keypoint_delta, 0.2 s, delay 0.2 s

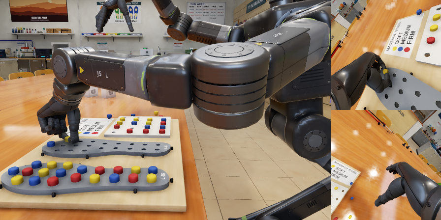R -180 -93 901, 0 100 0, -100 0 6, 96, tips 15 -12 123, 21 106 124, 4 106 125, -13 107 122, -28 104 102. L -241 214 558, 0 100 0, 74 0 -68, 4, tips 19 -33 106, 18 -59 107, 7 -45 63, -10 -43 56, -22 -41 51. Camera 230, 0 22 97, 100 -1 0

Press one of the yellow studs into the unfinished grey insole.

R500500500500500500500500500 L500498500503501496497501503t500502500i500499500m500500500r500500500l501501501
